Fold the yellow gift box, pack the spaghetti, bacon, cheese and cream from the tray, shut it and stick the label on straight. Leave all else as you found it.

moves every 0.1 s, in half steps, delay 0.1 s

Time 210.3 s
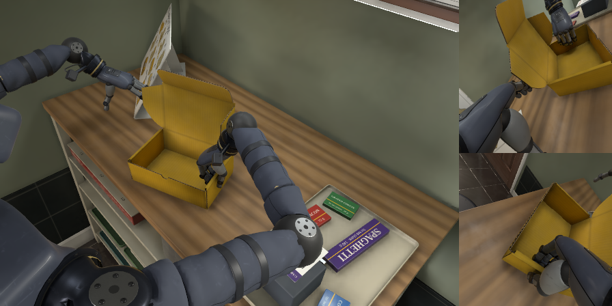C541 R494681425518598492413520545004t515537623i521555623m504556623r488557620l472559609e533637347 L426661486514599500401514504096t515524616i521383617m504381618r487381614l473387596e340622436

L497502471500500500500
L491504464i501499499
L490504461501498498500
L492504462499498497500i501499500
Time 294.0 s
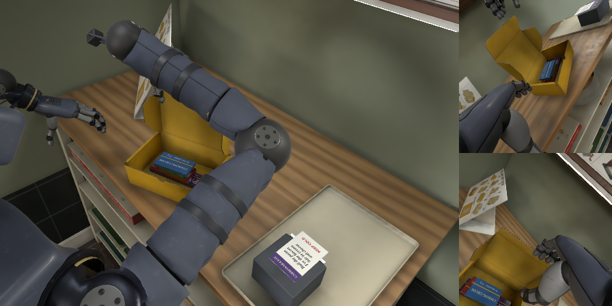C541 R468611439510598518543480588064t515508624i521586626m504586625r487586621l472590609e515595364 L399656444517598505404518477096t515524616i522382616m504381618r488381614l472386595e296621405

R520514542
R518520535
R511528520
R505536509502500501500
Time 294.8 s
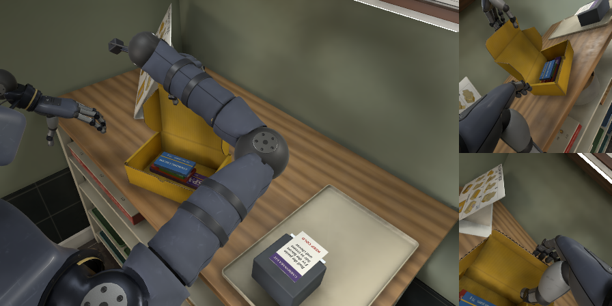C541 R473622450510598519543479588064t515508624i521586626m504586625r487586621l472590609e515602366 L399656444517598505404517477096t515524616i522382616m504381618r488381614l472386595e296621405

hold
hold
R498500495
R497502492
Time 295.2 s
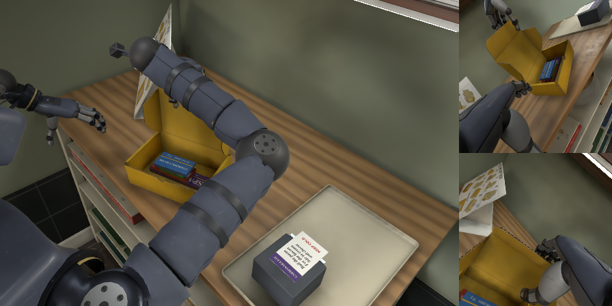C541 R473623450510598519543479588064t515508624i521586626m504586625r487586621l472590609e516603366 L399656444517598505404518477096t515524616i522382616m504381618r488381614l472386595e296621405

R496502488
R493502484497500501500
R491504479
R490504477497500501500i500499500
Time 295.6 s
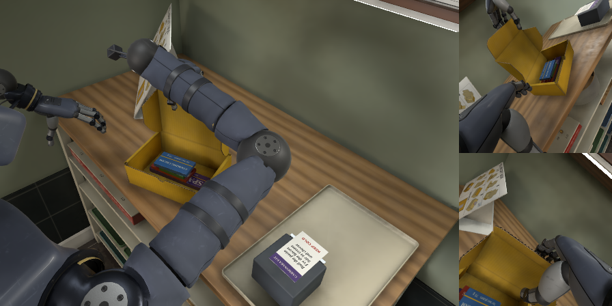C541 R472624447509598518543480588064t515508624i521587626m504587625r487586621l472590609e516603365 L399656444517598505404518477096t515524616i522382616m504381618r488381614l472386595e296621405

R488506471495500502500
R487508469495500502500m499499500
R486510471495500502500
R486508471495500502500
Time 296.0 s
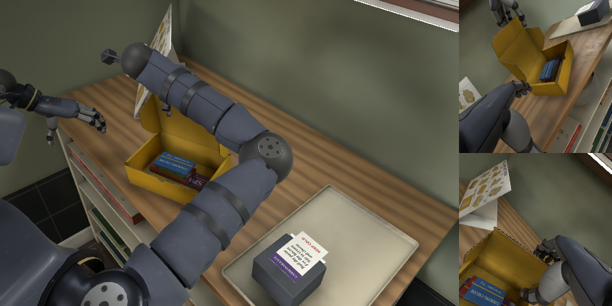C541 R469625442508598516543482589064t515508624i521587626m504587625r487586621l472590609e517603365 L399656444517598505404518477096t515524616i522382616m504381618r488381614l472386595e296621405

R488506476i499499500m500499500
R492504482497500501500
R496502490
R498502495497500501500i500498500
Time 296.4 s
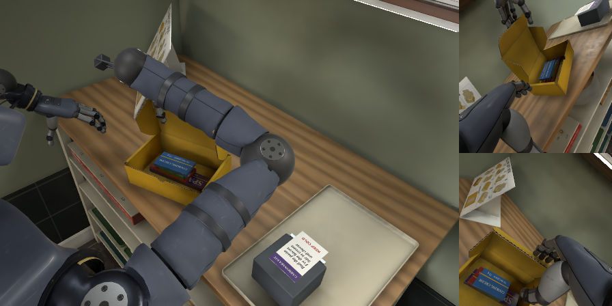C541 R466626436507599513543485589064t515508624i521586625m504587625r487586621l472590609e518603364 L399656444517598505404518477096t515524616i522382616m504381618r488381614l472386595e296621405

Rm500498500
hold
hold
R498504495
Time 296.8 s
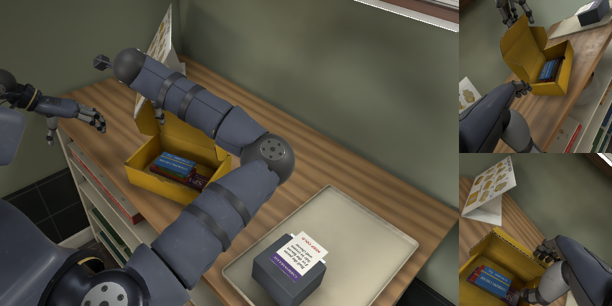C541 R466627436506599512543486589063t515508624i521586625m504586625r487586621l472590609e518603364 L399656444517598505404518477096t515524616i522382616m504381618r488381614l472386595e296621405

R496508490497500501500e501494498
R492512482494500504500m501500500
R490516477492500503500
R488520476490500503500
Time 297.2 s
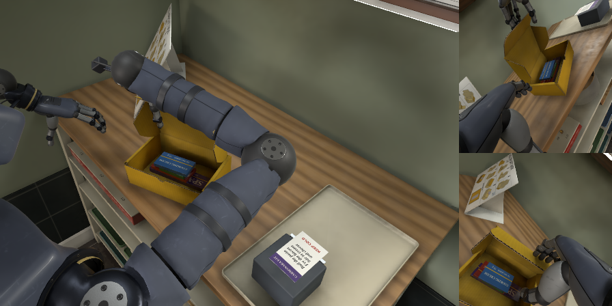C541 R465628433505599510543489589063t515508624i521585625m504586625r487586621l472590609e518603364 L399656443517598505404518477096t515524616i522382616m504381618r488381614l472386595e296620405

R488520476490500504500
R489518478491500505500i500501500
R490514481494500504500m500497500
R493512486495500502500
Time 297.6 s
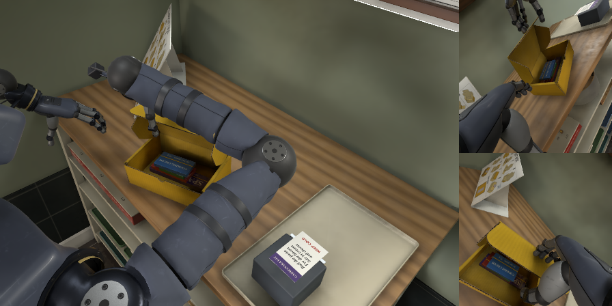C541 R462631428503600505544494590066t515508624i521587625m505590625r487586621l472590609e518604364 L399656444517598504404517477096t515524616i522382616m504381618r488381614l472386595e296620405

Rm499493500
R497508497i500498500
Rm499492500
Rm500492500
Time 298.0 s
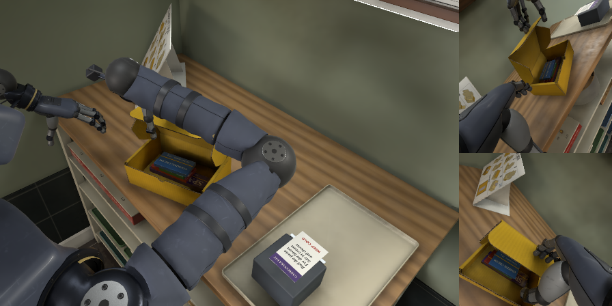C541 R462632427503600504544495590065t515508624i521586625m504589625r487586621l472590609e518605364 L399656444517598505404518477096t515524616i522382616m504381618r488381614l472386595e296620405

Rm500491500
Ri501499500
L510504506500504494500
Ri500501500m501493500 L524510516502508484500
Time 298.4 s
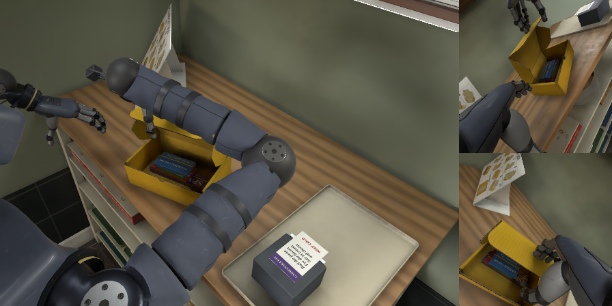C541 R462632427503600504544495590063t515508624i521585625m504586625r487586621l472590609e518605364 L400656444518598505404518478096t515524616i522382616m504381618r488381614l472386595e296620405

L536518528503512475500
L545524533503516471500
L549526535502516468500
L550526535505516467500
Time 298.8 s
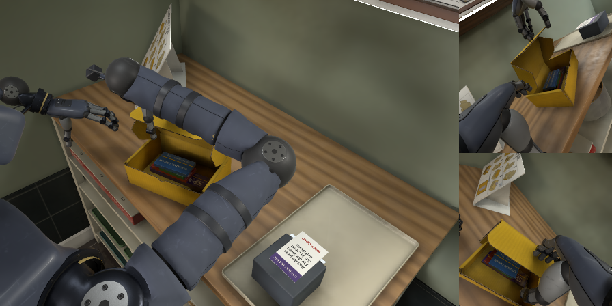C541 R462632427503600504544495590063t515508624i521586625m504585625r487586621l472590609e518605364 L409660450536593503407536488096t515524616i522382616m504381618r488381614l472386595e299622409

L545522529504512474500
Rm500496500 L538516518503508482500
L530508506503504488500
Rm500497500 L524504494
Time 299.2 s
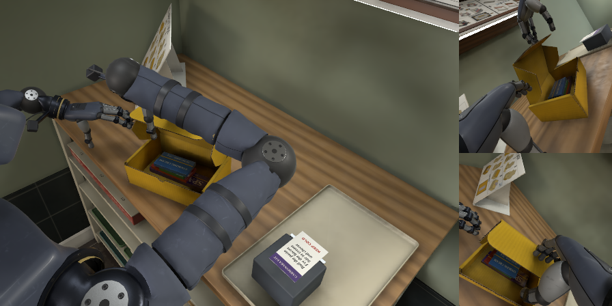C541 R462632427503600504544495590062t515508624i521586625m504584625r487586621l472590609e518605364 L419664455552586502414552496096t515524616i522382616m504381618r488381614l472386595e305627416

L519500490
L517500490
Rm500498500 L516500491
L516500493
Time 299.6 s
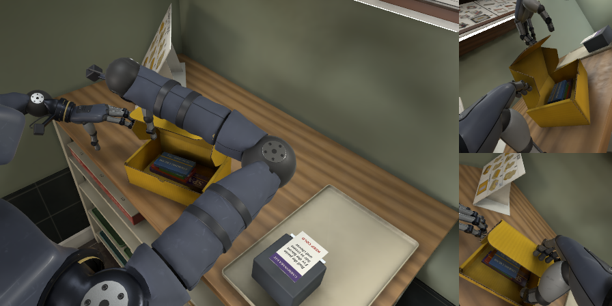C541 R462632427503600504544496590062t515508624i521586625m504584625r487586621l472590609e518605364 L423665453553585502415553496096t515524616i521382617m504381618r488381614l472386595e307627418

L513500494
L510502496i499500500
Rm500499501
hold
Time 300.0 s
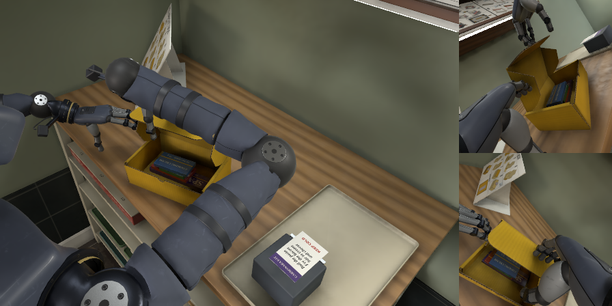C541 R462632427503600504544496590063t515508624i521586625m504585625r487586621l472590609e518605364 L425665452553585502415553496096t515524616i521382617m504381618r488381614l472386595e309627419

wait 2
Rm501500500 Li501500500
L499498497
R500504500
Rm500500501
Rm500500501
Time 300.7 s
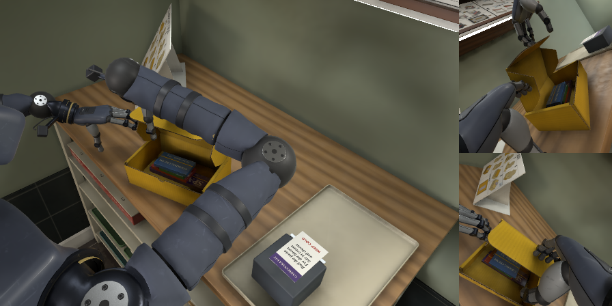C541 R462632427503600504544496590063t515508624i521586625m504585625r487586621l472590609e518605364 L425665452553585502415553496096t515524616i521382617m504381618r488381614l472386595e308627419

Rm500500501 L500500500
hold
R504502500499496502500t500499500i500501500m500502501r500501500l501500500
R510498497499488502500m500503500
R517496494500480500500t500497500i500503500m500506500r500503500l500502499
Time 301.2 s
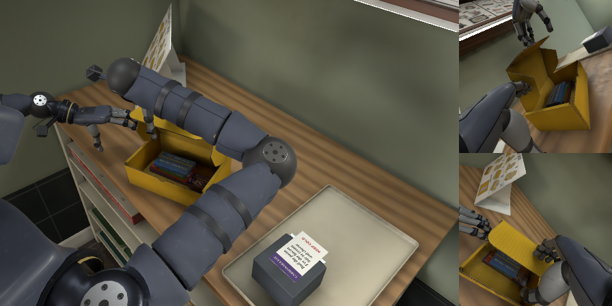C541 R462632426502600504542496591063t515507624i521586625m504585625r487587621l472590609e519605364 L425665452553585502415553496096t515524616i521382617m504381618r488381614l472386595e308627419

R525500491502474501500t500497500
R529504488502468501500t500495500i500505500m499508500r500505500l500504499
R531506487502464501500
R532506485502462501500t500495500i500505500m499506500r500505500l499506498
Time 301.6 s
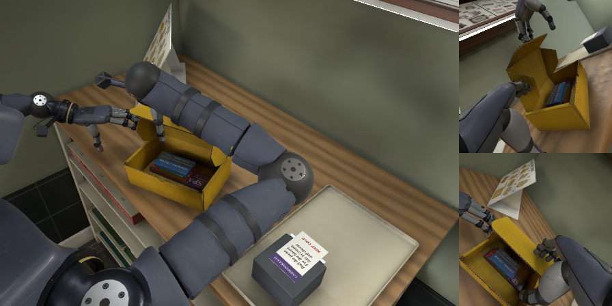C541 R467631424502600506522494597074t515503625i521592625m504594625r487591622l473592608e525608357 L425665452553585502415553496096t515524616i521382617m504381618r488381614l472386595e308627419

R532506485504462500500m499504500
R529504486504464500500t500496500i499503500m500504500r500504500l500503499
R529504488504466500500
R526504489504468500500t500497500i499500501r500503500l500502499
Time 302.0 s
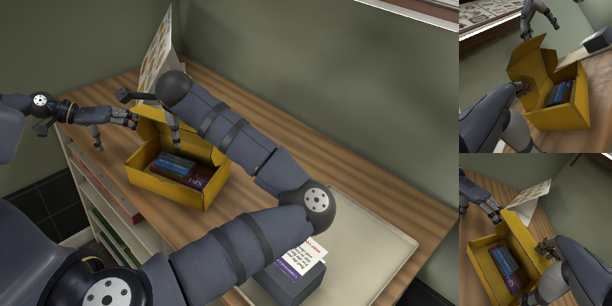C541 R473632421500600510494490599086t515498624i521599625m504600625r487596622l472596606e534614347 L425665452553585502415553496096t515524616i521382617m504381618r488381614l472386595e308627419

R526504489504470500500m500498500
R527506492506472500500t500497500i500498501m500499500r500502500l500502499
R529506492507474503500i500496501m500498500e520518456
R528508494507476503500t500498500m500500501r500502500l500502499
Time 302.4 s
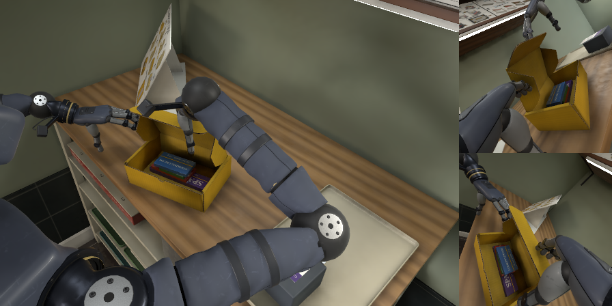C541 R478632420497599514473485595091t515495624i521603625m504600625r487598622l472598605e538619339 L425665452553585502415553496096t515524616i521382617m504381618r488381614l472386595e308627419

R530508495509476504500 L501500498
R529510499510476506500t500498500m500501501r500503500l500502499
R528512500510476506500t500499500i500496502m500501500
R525512502510478506500t500499500
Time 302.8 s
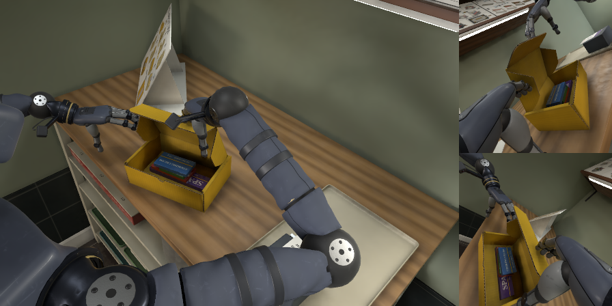C541 R483634419490597521457477587094t515493624i521603625m504601626r487601622l472601604e542624330 L425665451553585502415553496096t515524616i521383617m504381618r488381614l472386595e308627419

R525512502512478507500i499495502
R523512503512478507500i499494502
R519510506511478509500
R516512509513478510500i500495502
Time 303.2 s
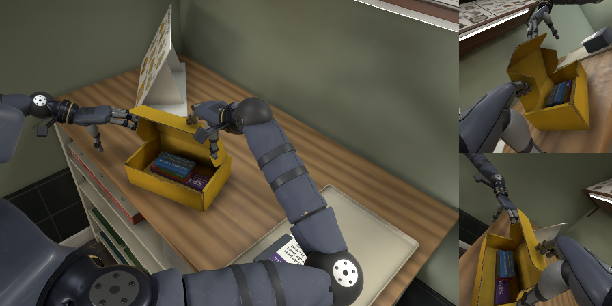C541 R487635420480594527445467576095t515492624i521603625m504601626r487602622l472601604e543630325 L425665451553585502415553496096t515524616i521383617m504381618r488381614l472386595e308627419

R513514510514476512500
R512512507511482511500
R507508505506492507500
R504504501
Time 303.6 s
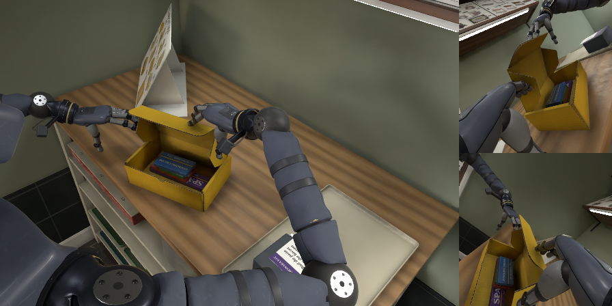C541 R488637421469589532438455564094t515492624i521600626m504601626r487602622l472601604e542637324 L425665451553585502415553496096t515524616i521383617m504381618r488381614l472386595e308627419

hold
Ri500498500
Ri500499500e503486497
Ri500499499e508468490
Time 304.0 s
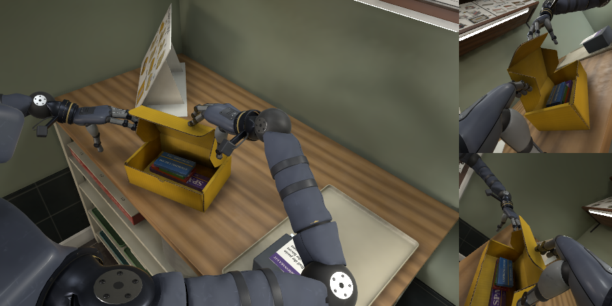C541 R488637421468589532438455564093t515492624i521599626m504601626r487602622l472601604e542637323 L425665451553585502415553496096t515524616i521383617m504381618r488381614l472386595e308627419

Ri500501499e510458487 Le502498501
Ri500502498e506456490
R504502501i500504498e505454487
Ri500506497e505446487
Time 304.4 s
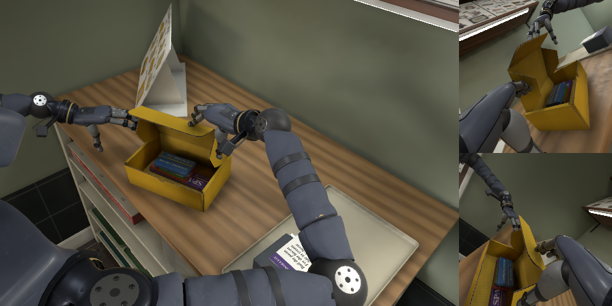C541 R488637421468589532438455564093t515492624i521599626m504601626r487602622l472601604e544631321 L425665451553585502415553497096t515524616i521383617m504381618r488381614l472386595e308627419

Ri500507496e503452488 Le498498499
Ri500507496e501460492 Li500499500e499500502
Ri500506497e499460491
Ri501503499e498462495
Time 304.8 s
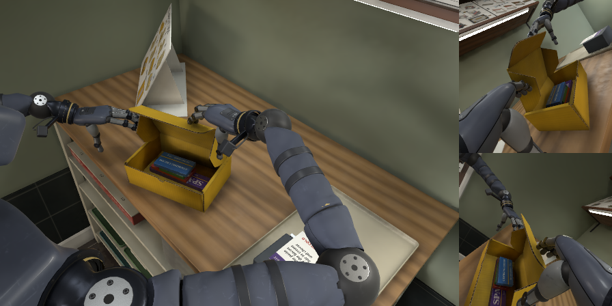C541 R489638422468589532438455564096t515492624i520606623m504601626r487602622l472601604e544620319 L425665451553585502415553496096t515524616i521382617m504381618r488381614l472386595e308626419

Ri501499501
hold
Ri501496502
Ri501495502
Ri501493503
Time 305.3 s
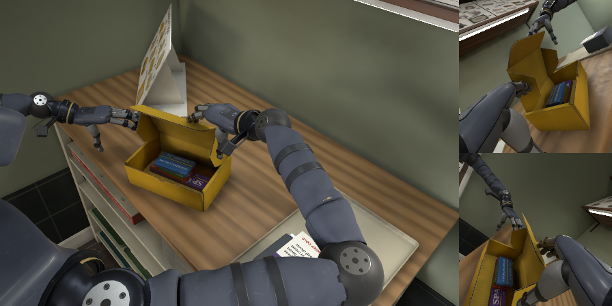C541 R489637422468589532438455564096t515492624i521608623m504602626r487602622l472601604e544616318 L425665451553585502415553496096t515524616i521382617m504381618r488381614l472386595e308626419

Ri500493503
R501502503502494501500i500492503
R503504508504490506500i500492502
R506506513507486509500i500492502
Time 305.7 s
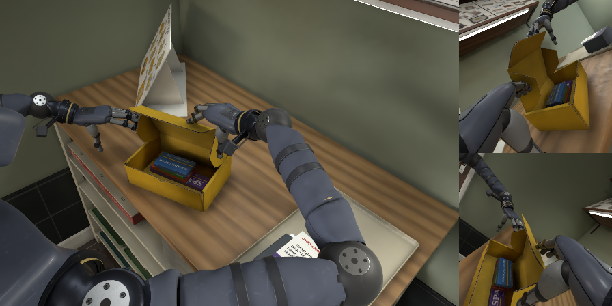C541 R489637422466588532437453562096t515492624i521604625m504602626r487602622l472601604e544616318 L425665451553585502415553496096t515524616i521382617m504381618r488381614l472386595e308626419

R506508513511482511500
R504510512512482513500i499495501
R504510512511484515500
R503508510510486513500e494544519
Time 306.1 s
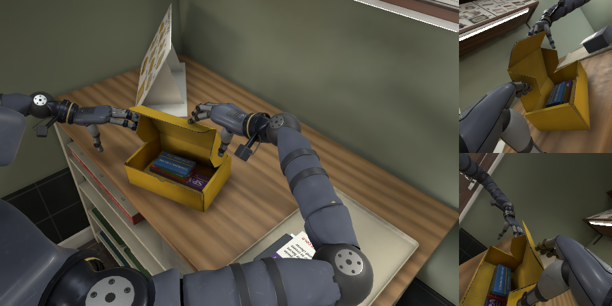C541 R489638425454582534435443550094t515492624i521600626m504602626r487602622l472601604e544623322 L425665451553585502415553496096t515524616i521382617m504381618r488381614l472386595e308626419

R501506509511490511500t500501500i500498501m500499500r500499500l500499500e495542513 Li500500499
R498506506509496510500t500504501r500494500l500496502e496534505 Li500501500
R494506504507500509500t500507502i500496501m500498500l500496502e497530501
R492504503505504509500m500499500e498526495
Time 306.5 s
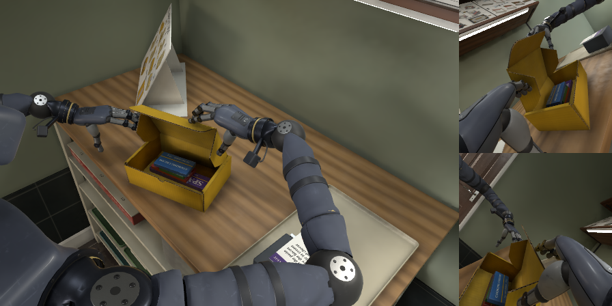C541 R489639426446575537437434542091t515495625i521600626m504601626r487598622l472599605e543632324 L425665451553585502415553496096t515524616i521383617m504381618r488381614l472386595e308626419

R492502503505506509500i500497500e499524493 Li500499500
R495502502504506506500t500502500e499520493
R496504500502504505500e498520495
R497502501i500498500m500499500
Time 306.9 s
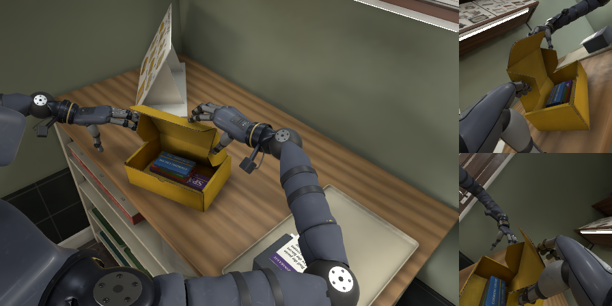C541 R488639427443571542443429542084t515499626i520597626m504600626r487596622l472597606e542637323 L425665451553585502415553496096t515524616i521382617m504381618r488381614l472386595e308626419

R497500501502502501500t501501500r500499500l500499500
Rt501502500i500497500
R500500500500500500500m500499500r500498500
Rt500502500m500498500l500499501
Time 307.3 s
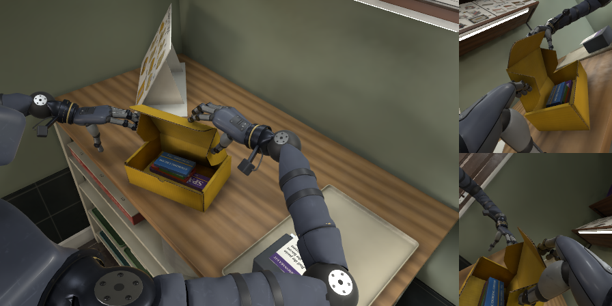C541 R487639427443570543444428542083t515500626i520596626m504599625r487595622l473595606e542638323 L425665451553585502415553496096t515524616i521382617m504381618r488381614l472386595e308626419

Rt500502500i501497501r500498500
R498504499 L499502497
R497506497499498497500t500502500i501496501m500499500 L498504495
R496510494499496497500i500496500e497512501 L497506492
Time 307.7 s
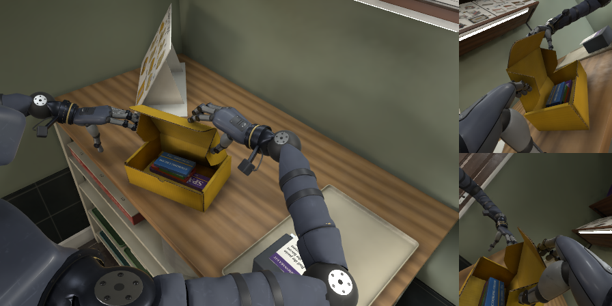C541 R487640427443570543444429542081t515501626i521596626m504598625r487593622l473595607e542638323 L425665451553585502415553496096t515524616i521382617m504381618r488381614l472386595e308626419

R494514493497496497500t500502500r500499500e497516501 L495508491
R494516493t500502500m500499500l500499500 L495508491
R496514494497498497500t500502500i500496501m500498500r500498500 L494508493
R496514494i500495501l500499501 L496508494
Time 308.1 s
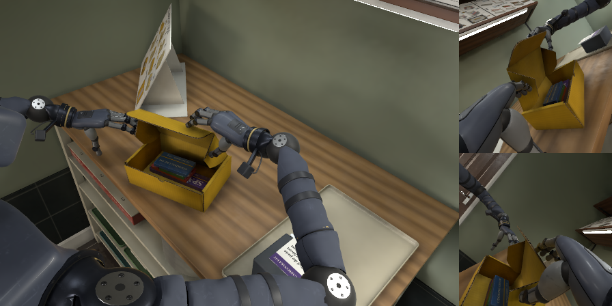C541 R486642425443571540442430541078t515503626i521596625m504597625r487593622l473593608e542640323 L424667449553585502415553496096t515524616i521382617m504381618r488381614l472386595e307627418

R496516494499500497500t500502500 L496508494
R496518494499502497500 L497510497
R496518494 L499510497
R495518496497502497500 L499508497
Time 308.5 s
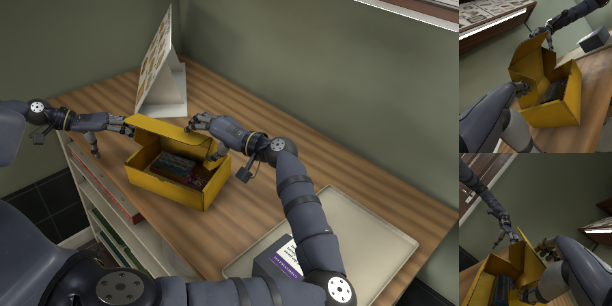C541 R485645424444572540441431542077t515504625i521597626m504595625r487591622l473591609e542641321 L423668448553585502415553497096t515524616i521382617m504381618r488381614l472386595e306627417

R496520499 L499508497
R498520499495502496500 L499508497
R497522501494504493500 L499508497
R497522501493506491500t500499500i499495500 L499510497
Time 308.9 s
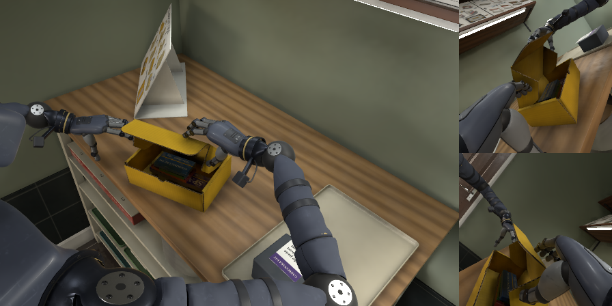C541 R484648423446574539440433544076t515504625i522596626m504595625r487591622l473591609e542642320 L423670447553585502415553497096t515524616i521382617m504381618r488381614l472386595e306628417

R496522500492506488500i499496500 L499510497
R495518502494506489500r500499500l499501500 L499506497
R495512502495506491500t500499500 L499504497
R496508499t500498499
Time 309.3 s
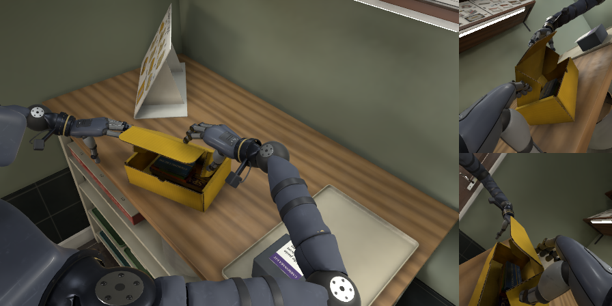C541 R484652423453580538437440550076t515503625i520594625m504595625r487591622l473591608e543639320 L423672447553585502415553496096t515524616i521382617m504381618r488381614l472386595e306629416

Rt500498499i501499500r500499500 Li501499499
Rt500498499
Rt500498500
hold
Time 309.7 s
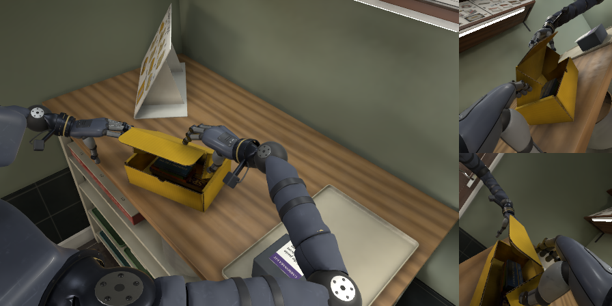C541 R484653423454581537437441551079t515501624i521595625m504595625r487590622l472592608e543638320 L423672447553585502415553496096t515524616i521382617m504381618r488381614l472386595e306629416

hold
hold
L488496504499498502500t500498500i500499499r500502501l499500500
L477492510500496506500t500494502i500501500m500502500r500503502l499501501
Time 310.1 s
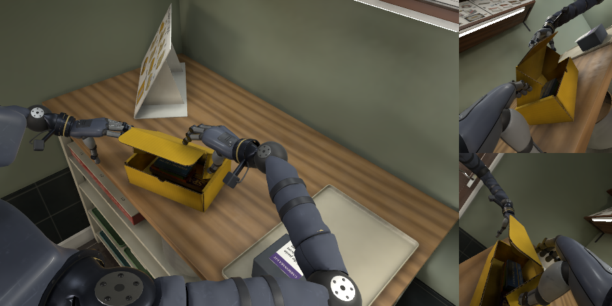C541 R484653423454581537437441551080t515499625i521595625m504595625r487590622l472592608e543638320 L422672447553585502415553496096t515524616i521382616m504381618r488381614l472386595e306629416

L473486513501492509500t500487505i499506503m500504501r500503502
L477480510500488511500t501481507i499509504m500506502r500504503l500502502
L488474504497488512500t500501501i500501502m500503503
L498468495497488514500t500507498i500499501r500505503l500504503
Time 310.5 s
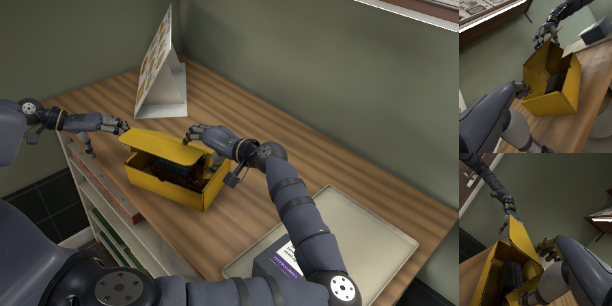C541 R484653423454581537437441551081t515499625i521595625m504595625r487590622l472592608e543638320 L417669449546588505412547490096t515509622i521389619m504386619r488385617l472388597e303626414

L504458491498486516500t500509498i500500501m500502503r500505503l500504503
L504448489498484516500t500499502i500508505m500504503r500505503l500506504
L505444487495482517500i500505503m500505503r500505503l500505503
L506442485495480517500t500493503i500506503m500508503r500505502l500505503
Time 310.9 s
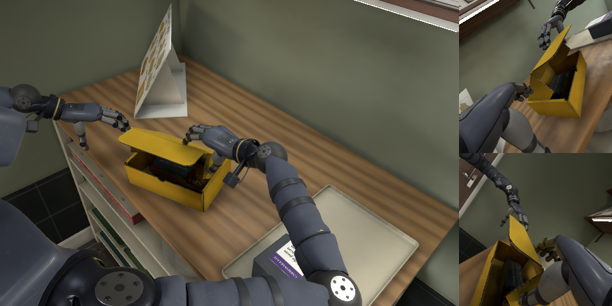C541 R484653423454581537437441551081t515499625i521595625m504595625r487590622l472592608e543638320 L417659447535593508409536480096t515517621i521390622m504389623r488391620l472394601e303619414

L508442486495478517500t500493502i500508503m500505502r500506501
L510444487495478517500i500506501m500508501r500505500l500504502e524456516
L512450487493480517500t500497501i500504500r500504500l501504502
L516458487494480515500t500495501i500504500m500505500r500504500l501504502
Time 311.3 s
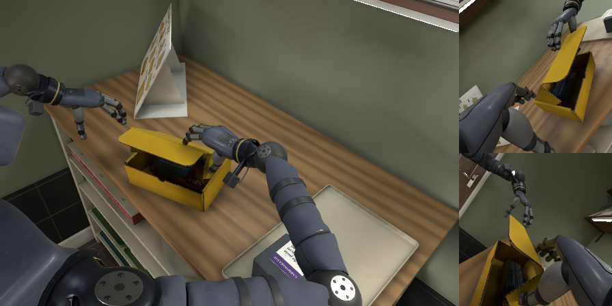C541 R484653423454581537437441551081t515499625i521594625m504595625r487590622l472592608e543638320 L418647444521597509410523464095t515509624i521400626m504398625r488398622l472399604e307612416

L522468487492478514500t500493501i500504500m500505500r500504500l500498499
L527474487492476514500t500490500i500505500m500505500r500508500l500493496
L535478484492476514500t500496500i500504500m500505500r500504500
L543478479493476512500t500497500i500504500m500505500r500504500
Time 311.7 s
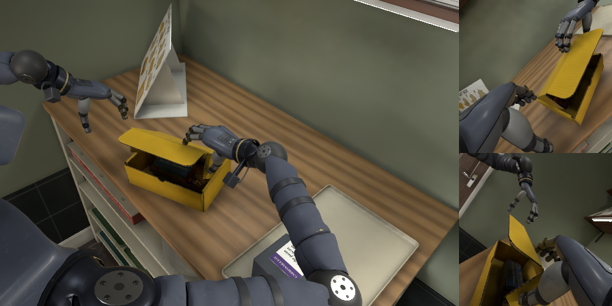C541 R484653423454581537437441551081t515499625i521594625m504595625r487590622l472592608e543638320 L423640441509599505415511448080t515500625i521406625m504404625r488405622l472396602e316602421

L549482479491474511500t500496500i500505500m500505500r500504500l500498499e577440518
L550486477491474511500m500505500
L550488477491474511500i500504500m500505500r499504500
L548492478490474509500t500497500m500504500r499504500
